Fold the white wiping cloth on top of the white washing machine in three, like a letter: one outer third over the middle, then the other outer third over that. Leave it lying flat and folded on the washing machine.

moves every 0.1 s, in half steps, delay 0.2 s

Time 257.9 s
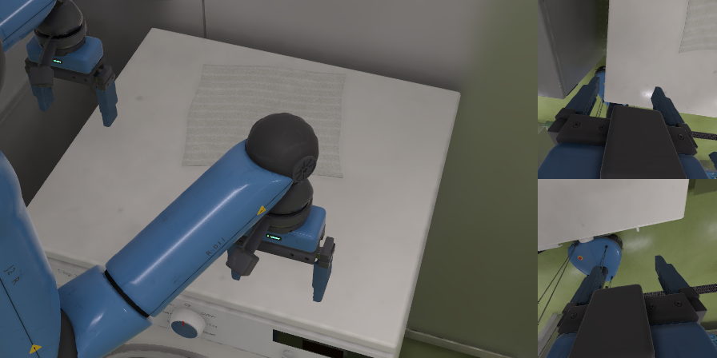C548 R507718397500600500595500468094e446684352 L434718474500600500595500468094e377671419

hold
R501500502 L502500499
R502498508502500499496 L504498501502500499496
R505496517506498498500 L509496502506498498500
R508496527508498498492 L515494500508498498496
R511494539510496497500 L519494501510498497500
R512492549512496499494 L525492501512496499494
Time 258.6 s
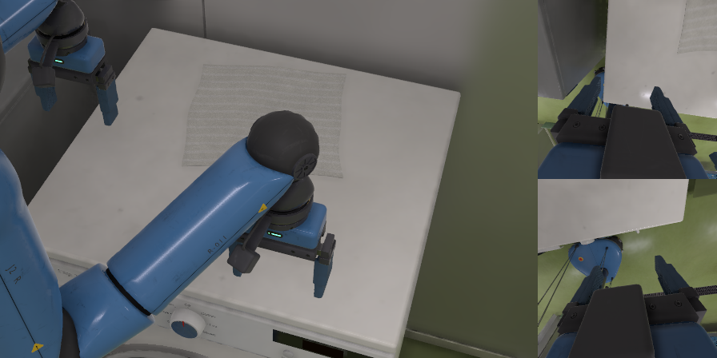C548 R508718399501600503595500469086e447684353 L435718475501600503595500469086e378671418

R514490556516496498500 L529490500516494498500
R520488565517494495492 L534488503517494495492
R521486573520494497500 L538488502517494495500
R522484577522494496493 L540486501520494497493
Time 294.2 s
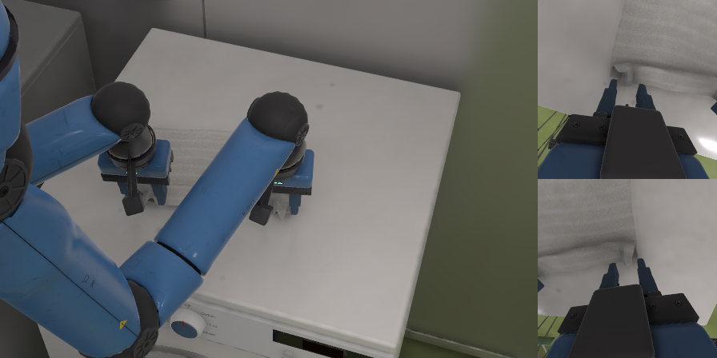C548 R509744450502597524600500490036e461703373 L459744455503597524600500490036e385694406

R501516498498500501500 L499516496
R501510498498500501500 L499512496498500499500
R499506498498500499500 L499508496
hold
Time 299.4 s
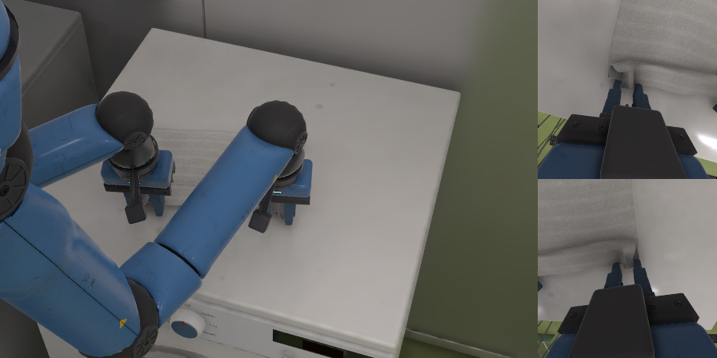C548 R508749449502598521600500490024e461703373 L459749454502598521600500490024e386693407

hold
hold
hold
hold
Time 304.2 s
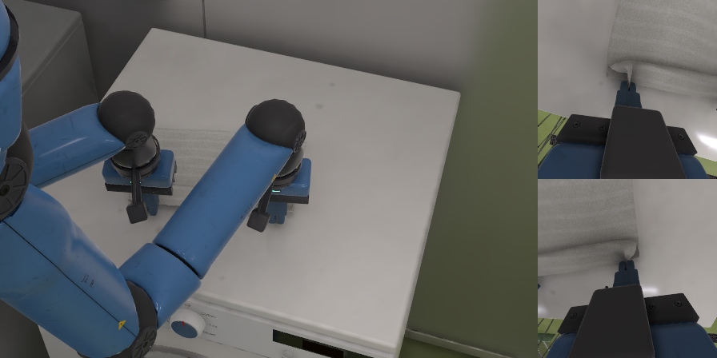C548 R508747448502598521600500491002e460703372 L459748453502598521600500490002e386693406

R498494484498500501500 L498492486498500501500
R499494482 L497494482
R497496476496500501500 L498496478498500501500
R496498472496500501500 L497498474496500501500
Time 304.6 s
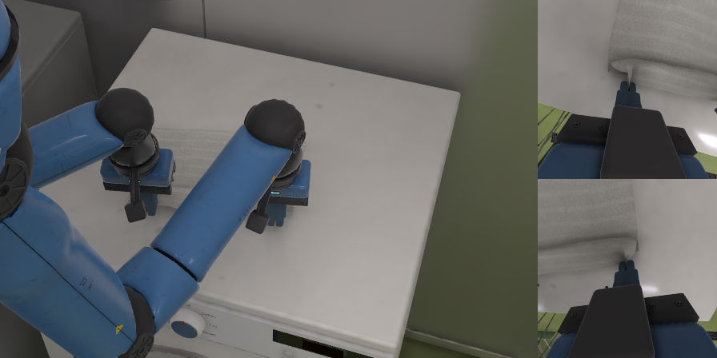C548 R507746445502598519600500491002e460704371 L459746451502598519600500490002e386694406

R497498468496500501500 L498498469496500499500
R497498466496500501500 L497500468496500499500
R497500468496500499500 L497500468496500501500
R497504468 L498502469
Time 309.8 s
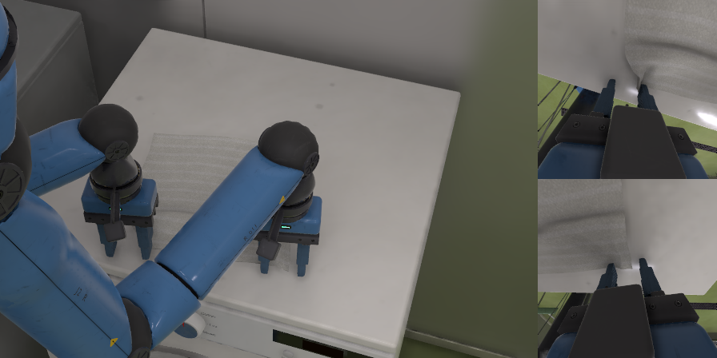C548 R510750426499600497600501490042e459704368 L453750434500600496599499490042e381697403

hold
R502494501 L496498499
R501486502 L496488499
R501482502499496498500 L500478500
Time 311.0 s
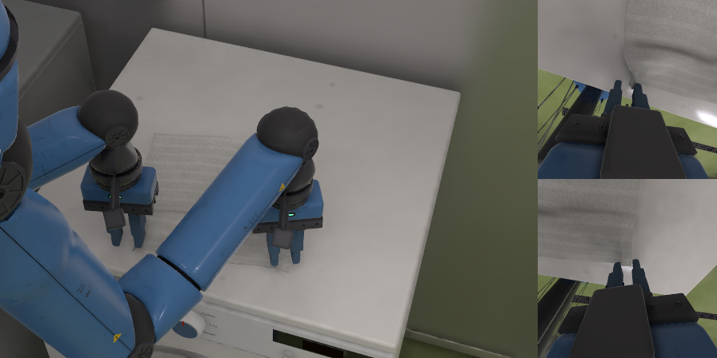C548 R510745427500600497599500515020e460704369 L454746436500600497599500490022e382696404

R496500501502466499500 L509494518504500501500
R498498501500466500500 L507496517
R499498502500468500500 L508496514502500499500
R499498504500468500500 L505496511
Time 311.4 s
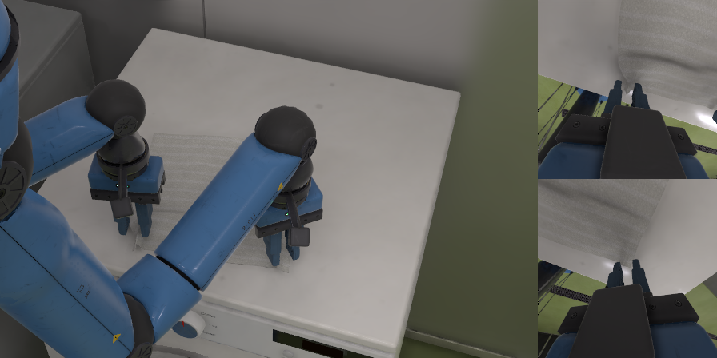C548 R510745427500600498590501543020e460704369 L456744440500600499599500490022e385694406

R497498505501466502500 L502498506
R497496503501466502500
R498498501502466499500
R499498502502466499500
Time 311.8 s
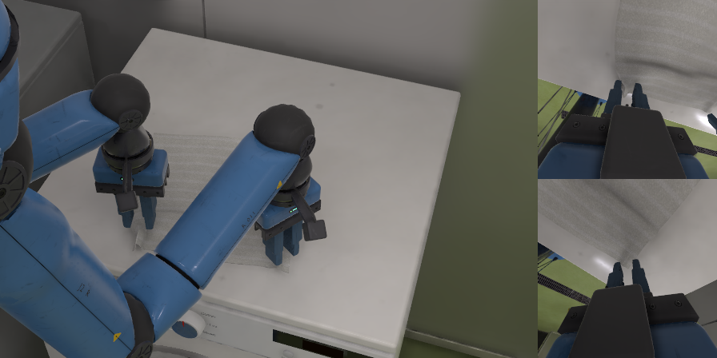C548 R509745428500600498579501562020e460704369 L457744443500600500599500490022e386693407

R497496503500466500500
R497496505500466500500
R497498505501466502500
R497500503501466502500
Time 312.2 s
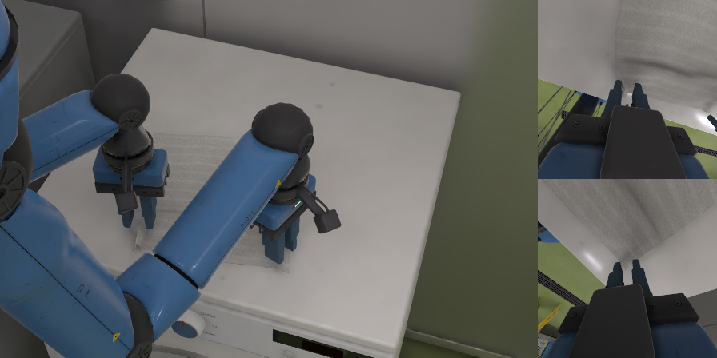C548 R509744429501600499557501582020e460704369 L457743442500600500599500490022e386693407

R497498503500468500500
R497498503502468499500
R499498502502466501500
R498498501501470502500
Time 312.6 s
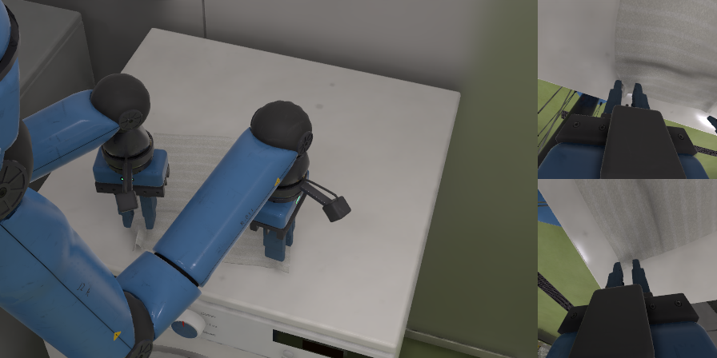C548 R508744430500600499534501594020e460704369 L457744442500600500599500490022e386693407

R499498502500476500500
R499500502500484500500
R498500501500488500500
hold
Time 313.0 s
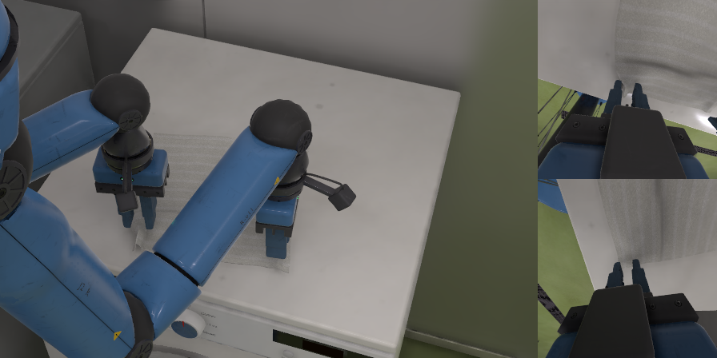C548 R508743430500600500515500599020e460704369 L457744442500600500599500490022e386693407

hold
hold
L502502499
L502506499
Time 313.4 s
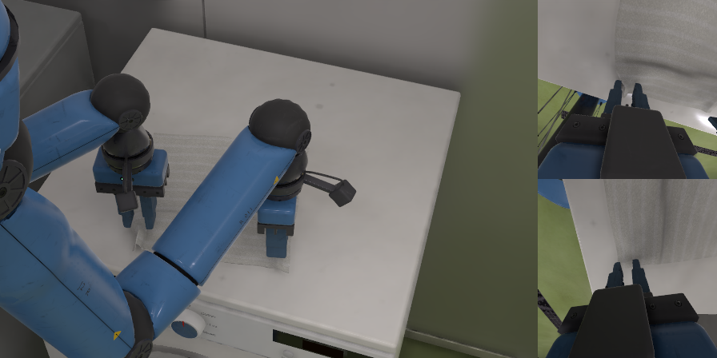C548 R508743430500600500510500600020e460704369 L457744442500600500599500490022e386693407

L502510499
L501514498
L503518495
L503520495
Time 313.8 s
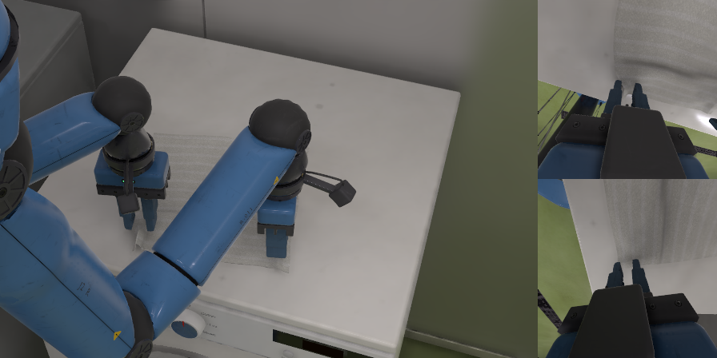C548 R508743430500600500510500600020e460704369 L457745442500600500599500490022e386693407

L503518497
L501516498
L501510498
L501506498500500500504
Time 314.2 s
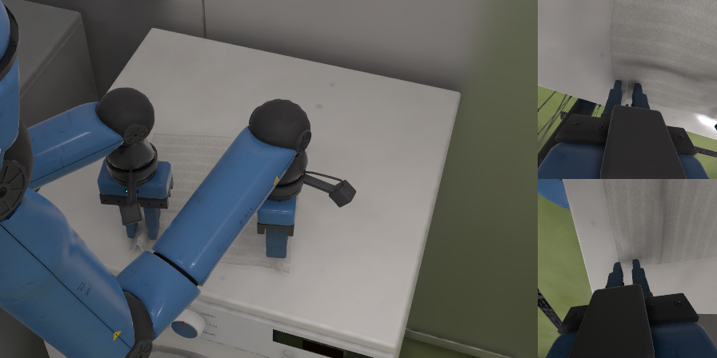C548 R508743430500600500510500600020e460704369 L458749442500600500599500490022e386693407

L499504498
hold
hold
L498504501500500500504
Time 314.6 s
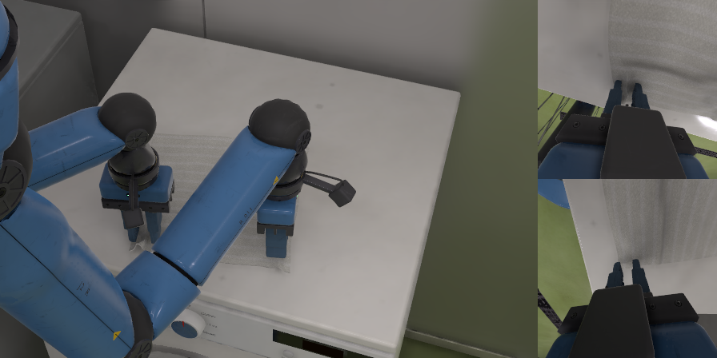C548 R508743430500600500510500600020e460704369 L458750441500600500599500490025e386693407

L496504501
L494504500500500500505
L492504500
L492504500500500500504
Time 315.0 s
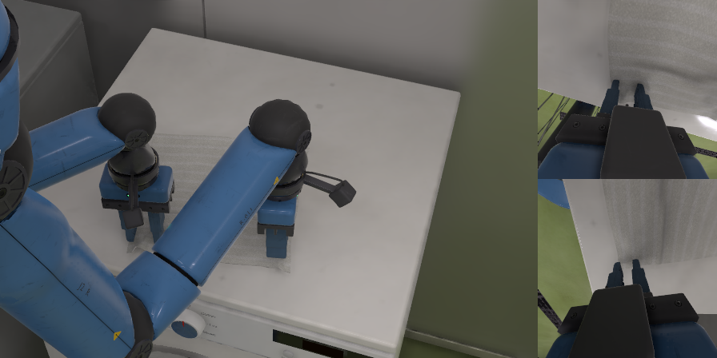C548 R508743430500600500510500600020e460704369 L458750441500600500599500490034e386693406

L492504500
L492504500500500500504
L492504500
L492504500498500501504
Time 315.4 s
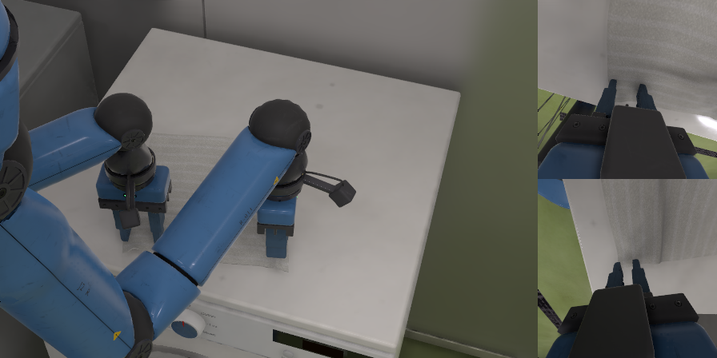C548 R508743430500600500510500600020e460704369 L457750441501600500599499490042e385694406

L492504502
L492504502500498500504
hold
L494502500500500500500
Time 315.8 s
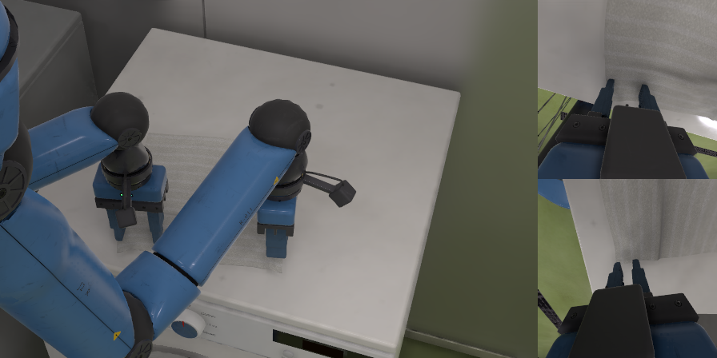C548 R508743430500600500510500600020e460704369 L456750442500600500599500490046e384694406

hold
hold
hold
L498496501
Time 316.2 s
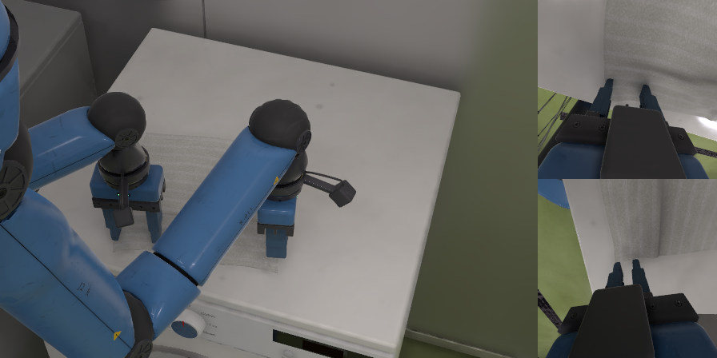C548 R508743430500600500510500600020e460704369 L455750442500600500600500490050e384695406

L498488499
L499484498500506500500
L499484498500510500470
L499486498500516500500
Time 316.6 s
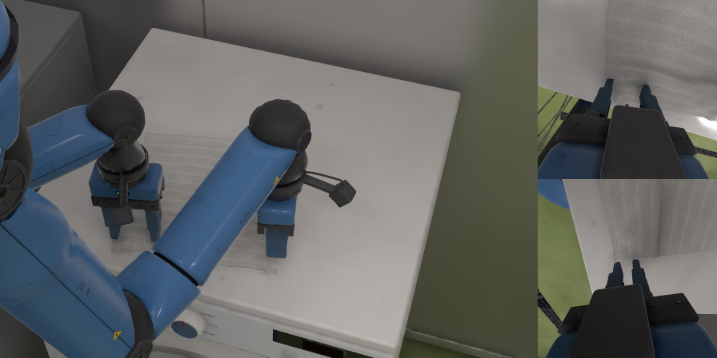C548 R508743430500600500510500600020e460704369 L455749442500600500599500490050e383695406

L499488498500522500500
L499490496500526500500
L499494496500532500500
L498498494500534500500
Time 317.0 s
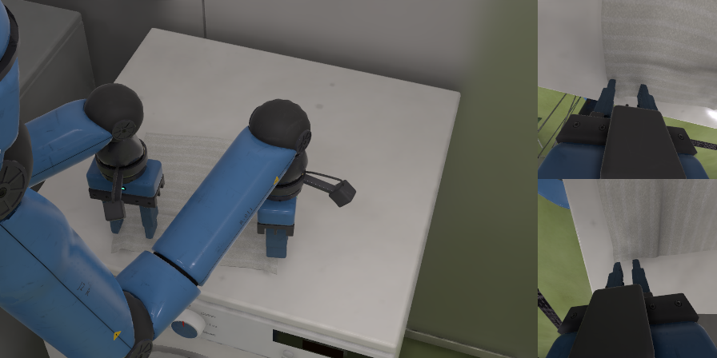C548 R508743430500600500510500600020e460704369 L455746441500600500598500478034e383695406

L496500495500534500500
L496500495500534500500
L496498495500534500500
L499498496500534500500
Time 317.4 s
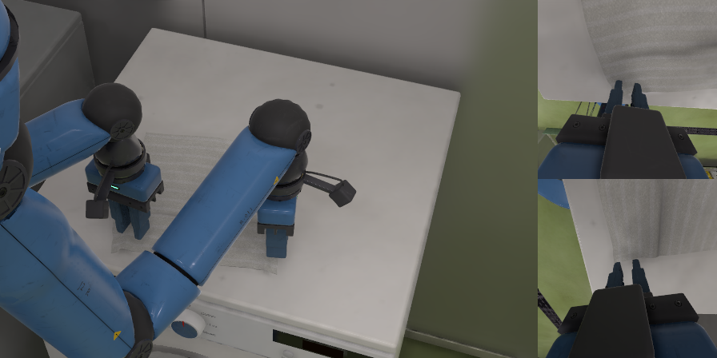C548 R508743430500600500510500600020e460704369 L454746440500600500587500451020e383695405

L499498496500532500500
L499498496500532500500
L497498497500534500500
L497498497500534500500
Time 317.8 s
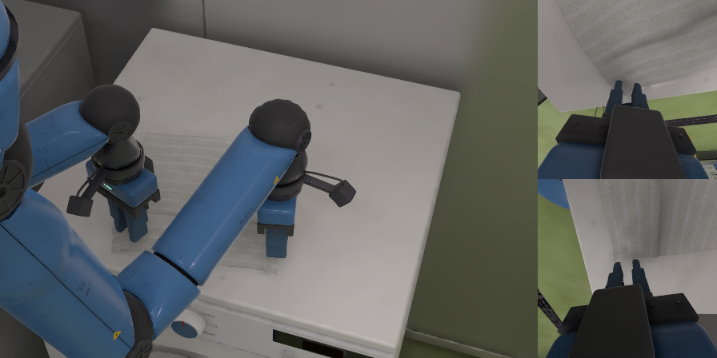C548 R508743430500600500510500600020e460704369 L454745439500600500572499431020e382696405

L498498494500534500500
L498498494500534500500
L498498494500534500500
L498498494500532500500
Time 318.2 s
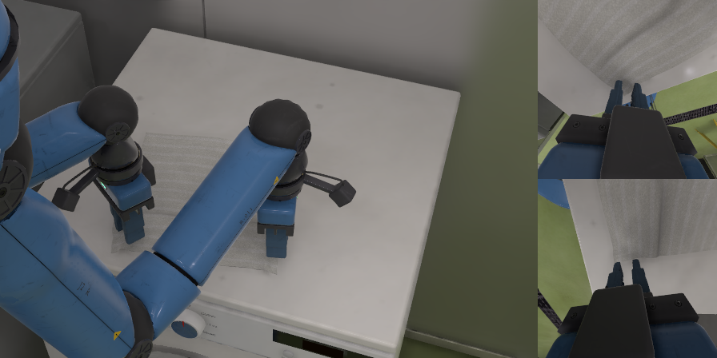C548 R508743430500600500510500600020e460704369 L454745438500600499554499416020e382696404

L498498494500532500500
L499498496500534500500
L497498497500534500500
L497498497500534500500
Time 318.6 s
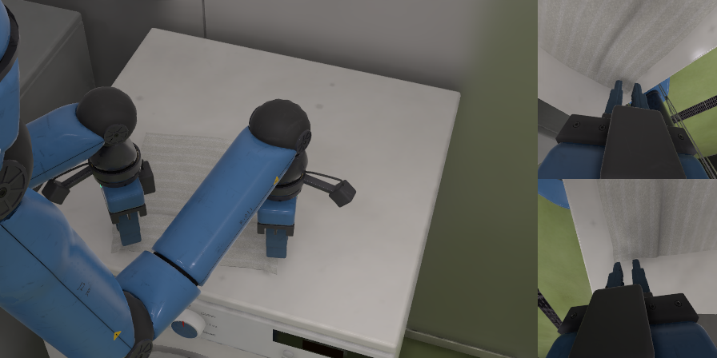C548 R508743430500600500510500600020e460704369 L453744437500600499528499404020e381696404

L498500494500532500500
L498498494500528500500
L499498496500524500500
L499498498500518500500
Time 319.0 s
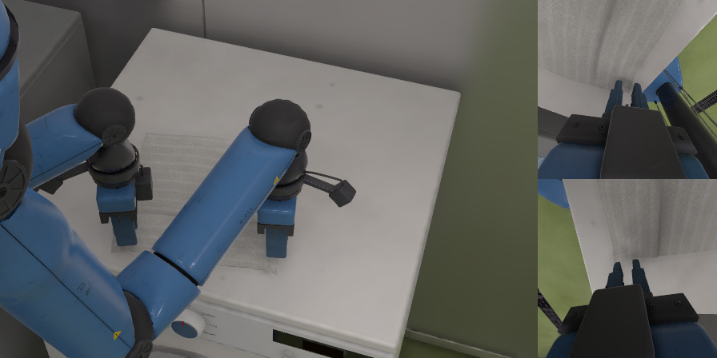C548 R508743430500600500510500600020e460704369 L453744436500600499506499400020e381697403

L499500498500512500500
L500500500500506500500
hold
hold
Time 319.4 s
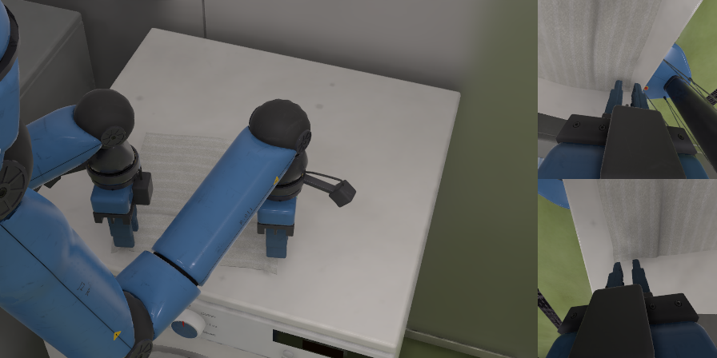C548 R508743430500600500510500600020e460704369 L453744436500600499491499400020e381697403

hold
R497502497 L498502501500502500500
R492506494500502500500 L498504501
R490508493500504500500 L497508503500504500500
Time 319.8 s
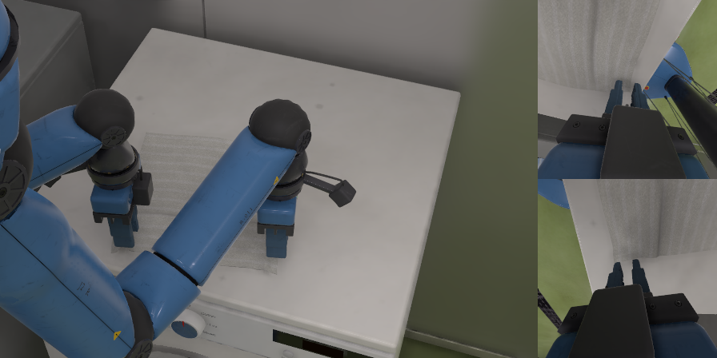C548 R508743430500600500510500600020e460704369 L453744436500600499490499400020e381697403

R488510493500504500500 L497510503500504500500
R488510493500506500500 L497510503500504500500
R490510493 L497510503500504500500
R492508494500504500500 L497508503500504500500
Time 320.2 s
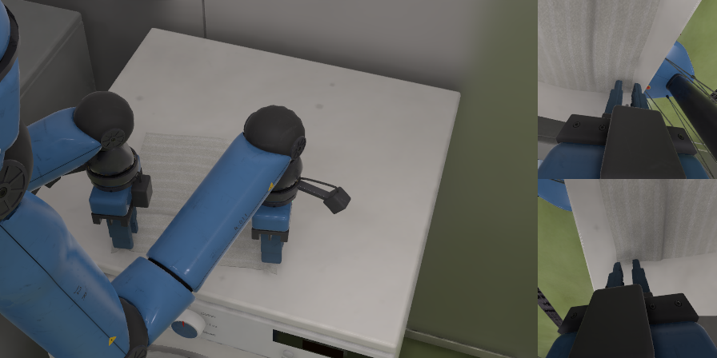C548 R505746429500600500513500599020e457705367 L452746436500600499487499401020e380697403

R495506495 L497506503
R498510499 L498508501
R498514501 L500512500
R498512501 L499512498
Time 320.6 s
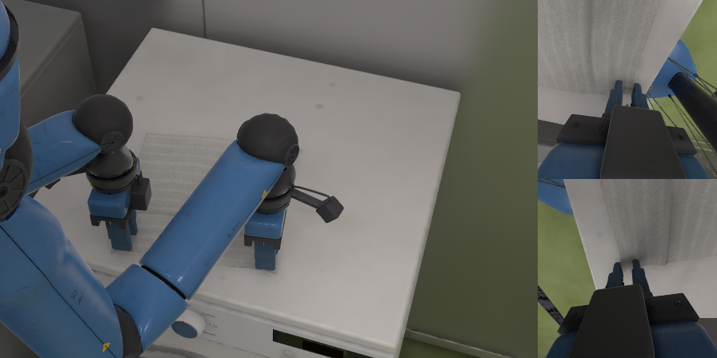C548 R504747428500600500515500599020e456705366 L452748437500600499485499401020e380697403

R500510500 L499508498
R500508500 L499506498
R499504498 L500504500
L500504500
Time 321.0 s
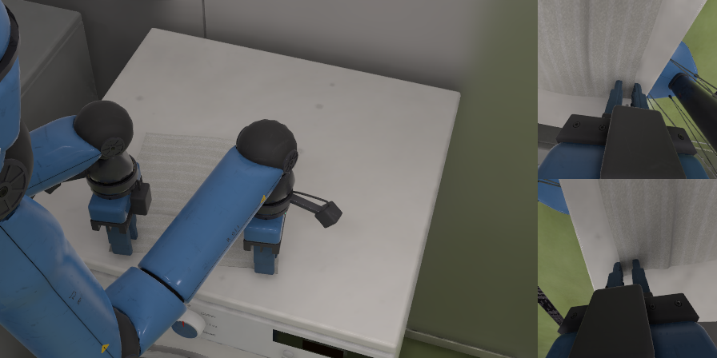C548 R504750428500600500515500599020e456705365 L452750437500600499485499401020e379697403

hold
hold
R500504500500500500495 L499504498500500500495
R501504498
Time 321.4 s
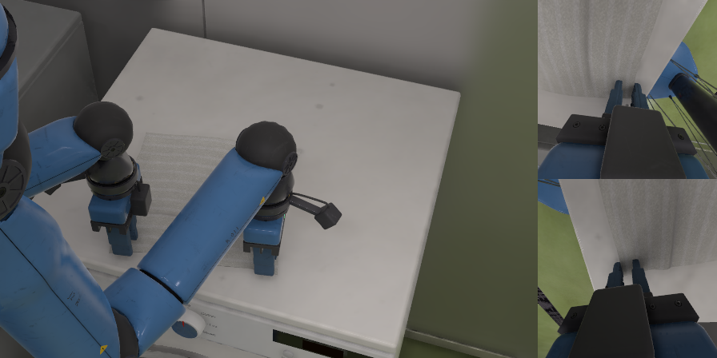C548 R504750428500600500515500599020e456705365 L452750437500600499485499401020e380697403

L501504496
R501504496 L501504496500502500495
R499504496500500500495
R499502496 L499504496500500500497
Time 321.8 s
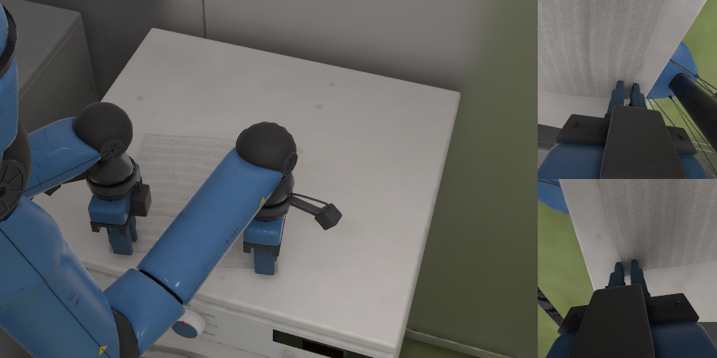C548 R504750427500600500515500599015e456705365 L452750436500600500485500401010e379698403

R499502496500500500497
L499504496500500500497
R501502498498500501497
R501502496 L499504496
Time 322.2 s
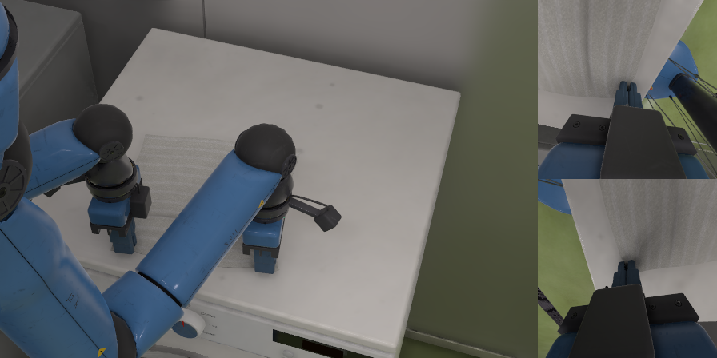C548 R503750427500600500515500599005e455705364 L452750436500600500484500401005e379698402

hold
hold
L498504499499500502505
R500502500500500500505
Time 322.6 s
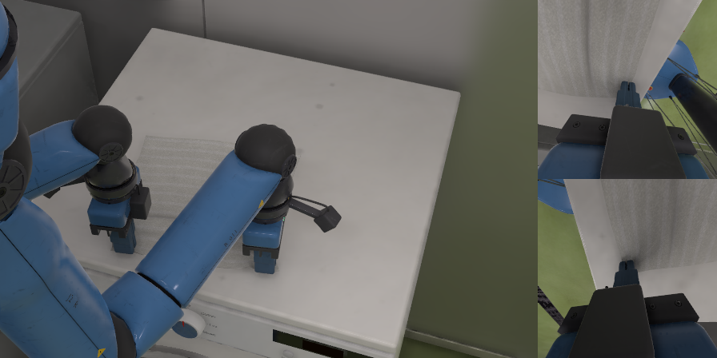C548 R503750426500600500515500599001e455705364 L452750435500600500484500401001e379698402

L499504498500500500500
hold
hold
hold
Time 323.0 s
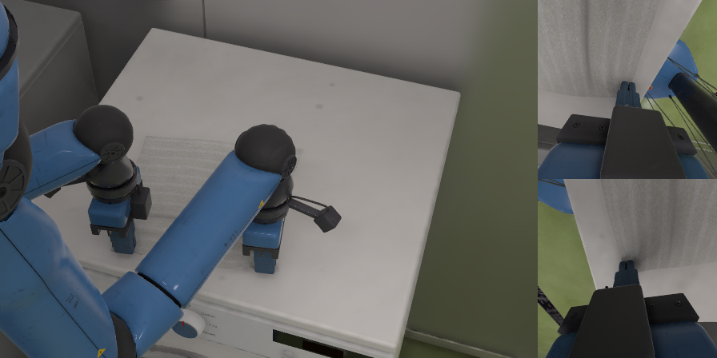C548 R503750426500600500515500599001e455705364 L452750435500600500484500401001e379698402

hold
hold
hold
R502498499 L498498501
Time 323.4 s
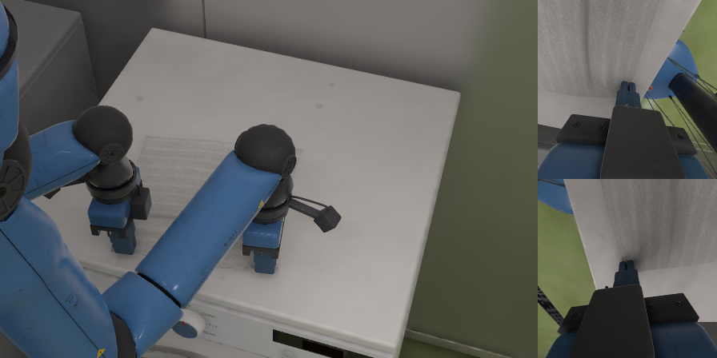C548 R503750426500600500515500599002e455705364 L452750435500600500484500401001e379698402

R502492499 L499494502
R501486502 L499490502
R501484504 L501486504
R501484504 L501484504
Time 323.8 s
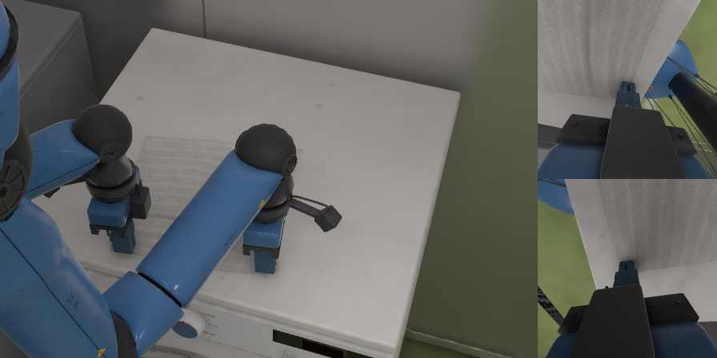C548 R504749426500600500515500599002e455705364 L452750435500600500484500401001e379698402

R499484504 L501484504
R500484506 L501486504
R500484508 L500486508
R501484512 L501484512
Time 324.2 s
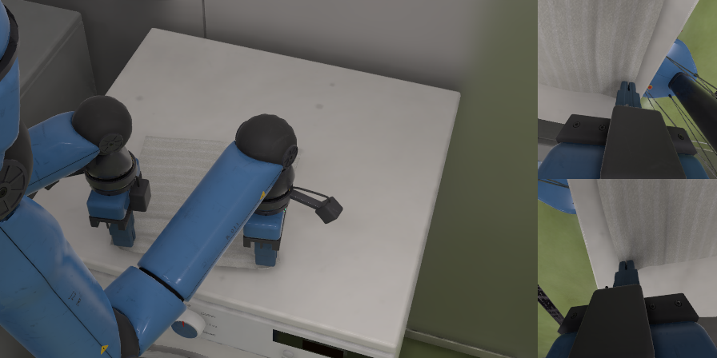C548 R504746427500600500515500599002e456705366 L452746436500600500484500401001e380697403

R502484514 L502482514
R502484516 L502484516
R503486518 L500486516
R503488520 L501486518
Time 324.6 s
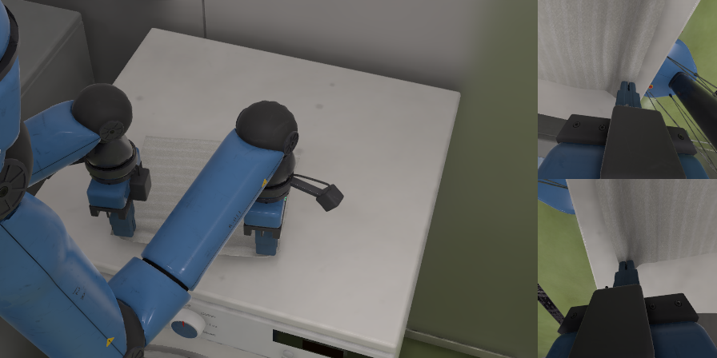C548 R504743430500600500515500599002e458704368 L452743439500600500484500401001e381697404

R505488519 L503486520
R503488520 L503488520
R505488524 L502490522498500501500
R505490524498500501500 L503490524
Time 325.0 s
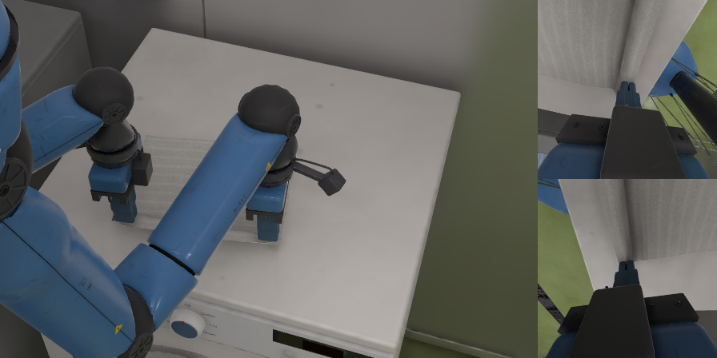C548 R505740434500600499515500599002e460703372 L453740443500600500484500401001e383695406

R503492524 L503492524498500501500
R503498524498500501500 L503498524496500501500
R505502524496500501500 L505502524494500502500
R505506524492500502500 L505506524492500500500
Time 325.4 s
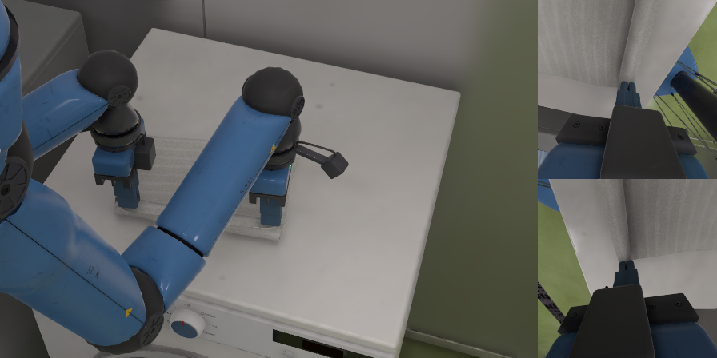C548 R506738439500600499515501599002e462702376 L453738448500600498484498401001e385693410

R504508522490500501500 L502508520492500500500
R501506512 L501506512494500502500
L501502504
hold
